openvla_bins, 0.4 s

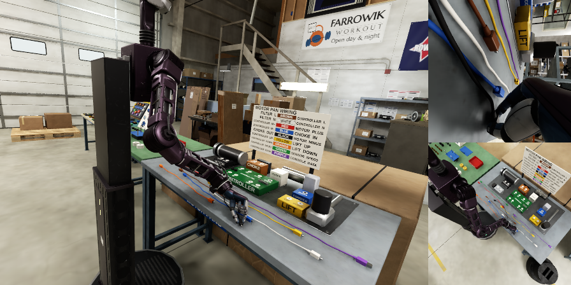R 97 286 753, 4 88 -48, 99 4 16, 2, tips 13 28 104, 13 49 105, 6 37 54, -8 34 49, -18 34 44. Base. Camera 463, 8 -97 -24

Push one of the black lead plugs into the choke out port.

134 82 152 151 129 132 1 128 128 128 128 128 128 128 129 126 128 129 127 128 129 127 128 128 128
